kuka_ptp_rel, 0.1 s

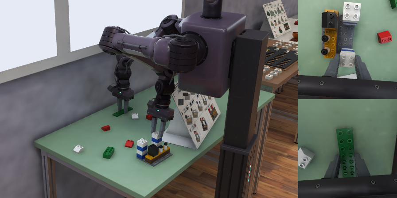R joints 82 26 -125 62 -51 10 53, 557 -244 14, 0 0 -100, 98 -21 0, 31. L joints 91 -7 -123 116 -69 -11 106, 241 18 86, 5 17 -98, 97 -25 0, 32. Torso joints 800. Base. Camera -377 1435 917, 39 -83 -40, -90 -44 4

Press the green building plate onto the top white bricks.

R: GRIP(0.3)
L: GRIP(45.6)
